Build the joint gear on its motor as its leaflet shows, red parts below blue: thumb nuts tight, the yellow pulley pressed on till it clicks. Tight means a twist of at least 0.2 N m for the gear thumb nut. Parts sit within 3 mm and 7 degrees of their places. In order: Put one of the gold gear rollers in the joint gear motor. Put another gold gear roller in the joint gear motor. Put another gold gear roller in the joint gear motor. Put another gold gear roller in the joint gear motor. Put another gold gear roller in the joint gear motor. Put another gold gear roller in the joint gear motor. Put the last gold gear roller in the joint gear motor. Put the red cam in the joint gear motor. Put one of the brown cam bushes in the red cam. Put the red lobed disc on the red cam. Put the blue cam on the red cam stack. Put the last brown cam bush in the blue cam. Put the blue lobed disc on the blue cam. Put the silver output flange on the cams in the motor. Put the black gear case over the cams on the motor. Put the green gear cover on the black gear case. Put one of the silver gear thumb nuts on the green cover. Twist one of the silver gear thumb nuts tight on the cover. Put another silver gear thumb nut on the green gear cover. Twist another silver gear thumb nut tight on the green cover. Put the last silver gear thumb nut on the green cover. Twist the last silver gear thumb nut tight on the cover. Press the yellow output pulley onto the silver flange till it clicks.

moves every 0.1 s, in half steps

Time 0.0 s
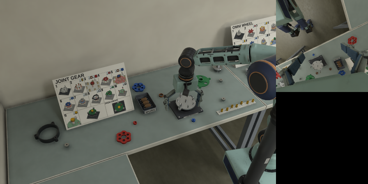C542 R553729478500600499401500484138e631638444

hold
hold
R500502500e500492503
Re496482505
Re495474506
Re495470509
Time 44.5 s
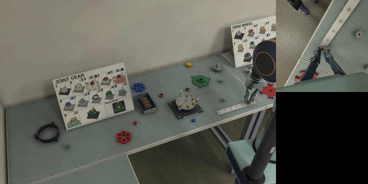C542 R668795555500600500407500536012e666656499

R500496500
R499478498
R494454499
R473430501
R447418503499498498500
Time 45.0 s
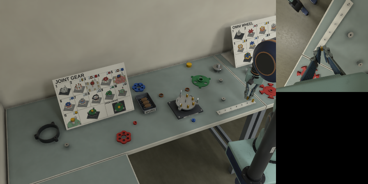C542 R664783555500600501407500536012e664651495

R415436505499498498500e457464477
R388460506
R378480506
R374486507500498500500
R374488507
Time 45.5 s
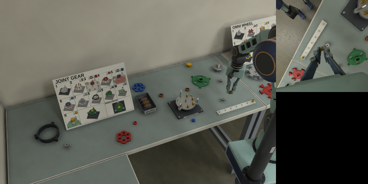C542 R634774557501600500406501535012e649645493

R374488507500498503500
R375488505500498503500
R376490507
R375488505501498502500
R372488505
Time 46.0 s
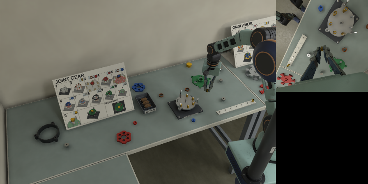C542 R600771558500600500406500533012e632648494

R375488505e445526510
R376488507500498500500e446532512
R384494507
R397502504501498502500
R424518503
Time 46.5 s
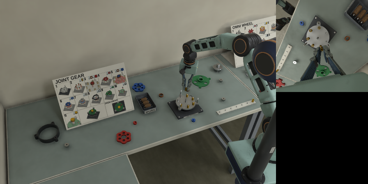C542 R569770559501600500405501532012e617657497

R451532502
R478536502
R496528501
R502514499
R501504502
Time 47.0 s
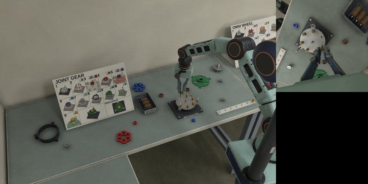C542 R565777560500600500405500532012e612662500

hold
R500500500
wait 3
R499506498
R499510498
R499514498
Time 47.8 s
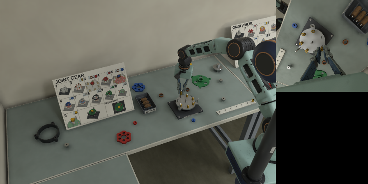C542 R565778560500600500405500532012e612663500

R500516500
R500522500
R500524500
R500522500
R500516500
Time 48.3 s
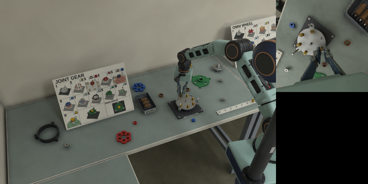C542 R565783560500600500405500532012e611666501

R500510500
hold
hold
R500500500500500500514
R500500500500500500513
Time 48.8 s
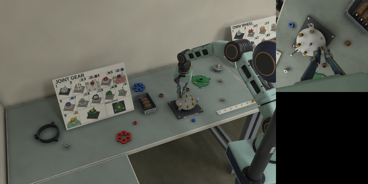C542 R565784560500600500405500532013e611666501

hold
hold
R500488500
R500464500
R510444500
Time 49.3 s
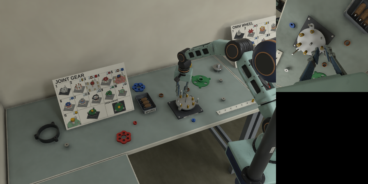C542 R565781560500600500405500532025e611664501

R530436500
R563452499
R600478499
R624500497
R631510500
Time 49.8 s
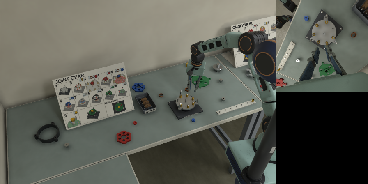C542 R585772559500600501405499532025e623652496

R631512500499500498500e572478498
R631512500
R630510498
R632512497
R631512500
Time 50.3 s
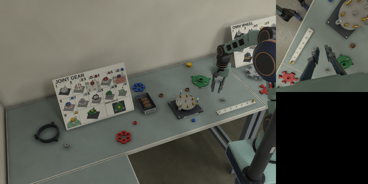C542 R620775559500600500405500532025e642647495

R633512498
R632510497
R630510498
R628514499
R628516499e567516499
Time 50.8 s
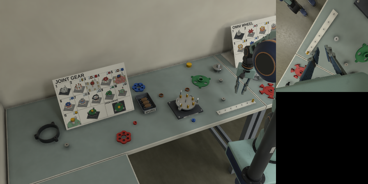C542 R656778559499600500405499532025e659648494

R616524499e562522502
R593538499e549528510
R560544499e532530516
R530538500e515522513
R508522501e503514510
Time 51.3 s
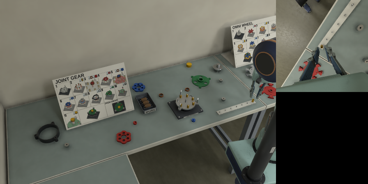C542 R677787558499600500405499532025e671655496

R501508502e499504506
R500502500e498500501
Re498500501
hold
hold
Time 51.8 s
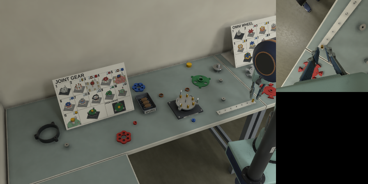C542 R677788558500600500405500532025e671655497

R500516500
R501530502
R500532503
R498522501
R499512498
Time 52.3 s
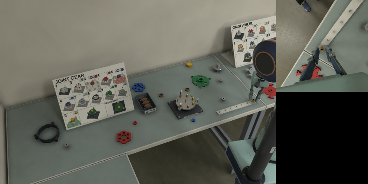C542 R677795559500600500405500532025e672659499

hold
R500500500
hold
R500500500500500500475
hold
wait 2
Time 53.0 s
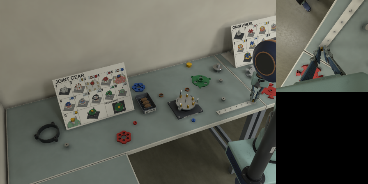C542 R678795559500600500405500532012e672659500

R500496500
R500476500
R494450499
R475422497
R452410497
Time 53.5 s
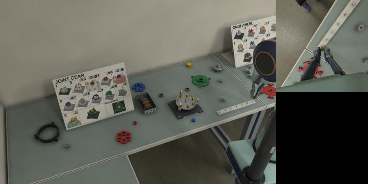C542 R675785558500600501405499532012e669653495

R431430495499498498500
R425462495
R439486497
R463496498498500501500
R483500498
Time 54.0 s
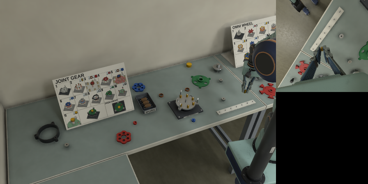C542 R659774557501600500405501531012e660646491

hold
hold
hold
R476500498
R448498498500498500500
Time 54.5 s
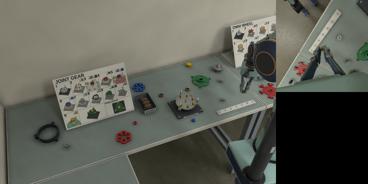C542 R655774557500600500405500531012e659645491

R412496495e466494501
R388494493500498500500
R375494493
R373494492500498500500
R370494492
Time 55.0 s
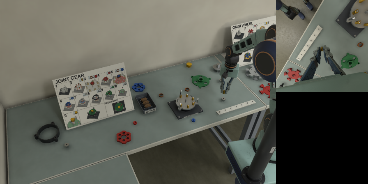C542 R624773555501600500404501529012e645644492

R369494490500498503500
R370494492500498503500
R370494492501496502500
R369494490
R369494490
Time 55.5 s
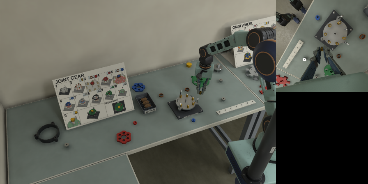C542 R589771552501600500404501527012e628647493

R374496491e443528508
R378500493500498503500
R394512494
R414522493501498502500
R449528496
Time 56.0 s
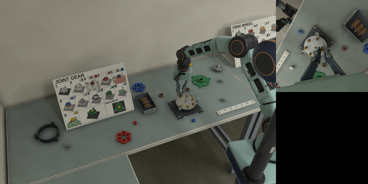C542 R561774550500600500403500526012e612656495

R479526499
R496514501
hold
R500500500
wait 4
R500504500
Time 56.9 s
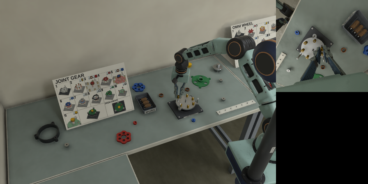C542 R559777551500600500403500526012e610659496

R500510500
R500516500
R500518500
R500520500
R500524500
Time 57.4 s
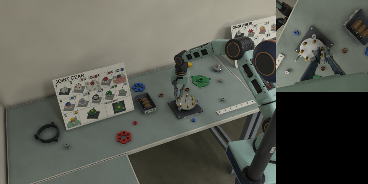C542 R560781550500600500403500526012e609661497

R500522500
R500516500
R500508500
hold
hold
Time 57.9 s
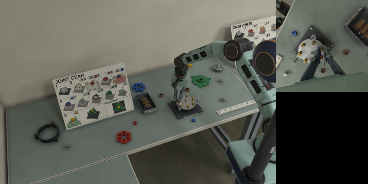C542 R560784550500600500403500526012e608663498

R500502500499500498526
hold
hold
hold
hold
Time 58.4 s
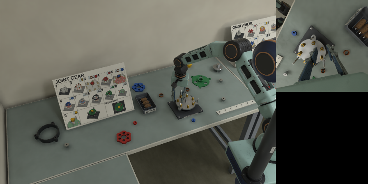C542 R560785550501600500403501526038e608663498

hold
R500488500
R500466500
R476456488
R438462469
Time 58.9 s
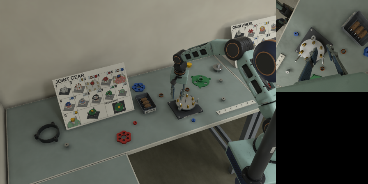C542 R556778549500600500403500526038e608660496

R406482451
R390496443
R386506441
R385506443
R384508441
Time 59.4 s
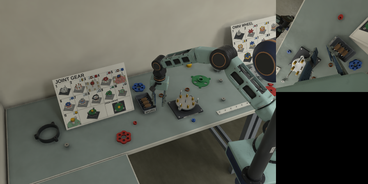C542 R526777534501600500403501526038e592666489

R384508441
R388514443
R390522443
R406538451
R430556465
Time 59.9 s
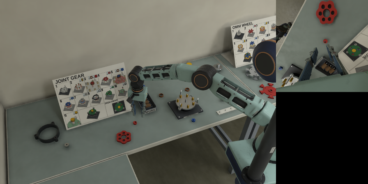C542 R498784519502600500403502526038e573686481

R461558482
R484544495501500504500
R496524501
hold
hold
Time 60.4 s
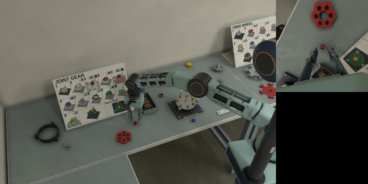C542 R495792517500600500403500526038e570695479

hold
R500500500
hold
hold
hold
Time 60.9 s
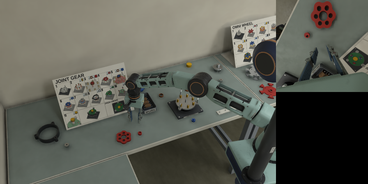C542 R495792517500600500403500526038e570695479

R504500489500510500500
R508500478500520500500
R510500467500528500500e505464496
R511502466500530500500
R509514475500522500500
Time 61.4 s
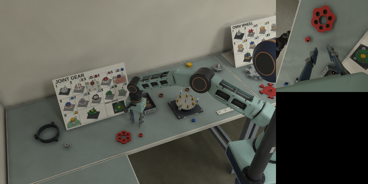C542 R498793511500600500411500545038e571687478

R503522488500510500500
R500526497499504498500
R500520500
R500512500
hold
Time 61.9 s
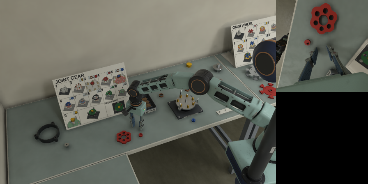C542 R498798510501600500412501548038e570690477

hold
hold
R500476500
R500456500
R500456500
R502474499
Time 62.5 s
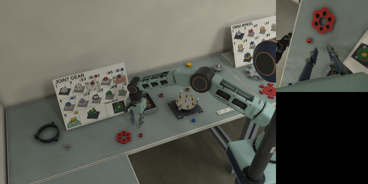C542 R498791510500600500412500548038e571685477

R500498500
R500514500
R500518500
hold
hold
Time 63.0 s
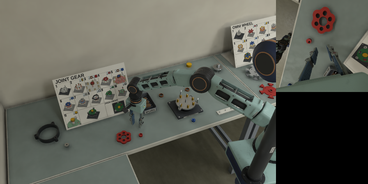C542 R498792510500600500412500548038e571686477

hold
hold
R504488492500496500500
R508476478500490500500
R514472459501480502500
R520482444500472500500
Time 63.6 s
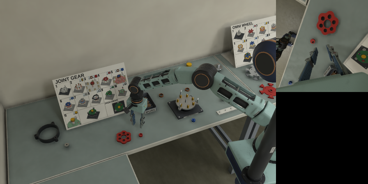C542 R499789505500600500409500541038e572679475

R520500444500474500500
R516518455499480498500
R509524475499488498500
R504522492
R502512499
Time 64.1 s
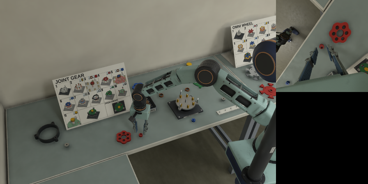C542 R503792496500600500403500526038e573674473

hold
hold
R500500500
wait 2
R500514500
R500528500500498500500
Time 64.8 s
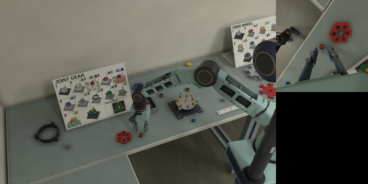C542 R503793496500600500403500526038e573675473

R500528500
R500520500
hold
hold
R500500500
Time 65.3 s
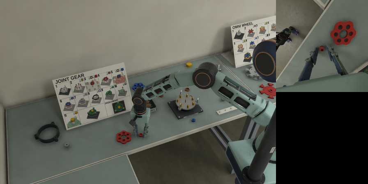C542 R503798496500600500403500525038e572678474

hold
R500500500500500500472
hold
hold
hold
hold
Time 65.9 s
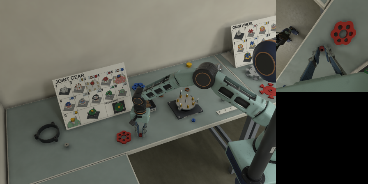C542 R503798496500600500403500525021e572678473

hold
R500496500
R500476500
R503448500
R511414507500492500500
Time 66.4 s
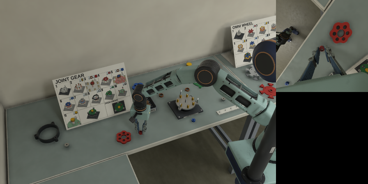C542 R503790496500600500403500524021e573674473

R522400516500480500500
R541412534499464498500e553444522
R558440546499448498500e558456536
R568470556499438498500e560468542
R571488556500434497500
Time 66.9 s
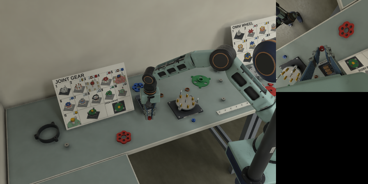C542 R517773507500600500402500481021e588659479

R572494558500432497500
R572494558499432498500
R575496558499434498500
R575494558502432499500
R572494558502432499500
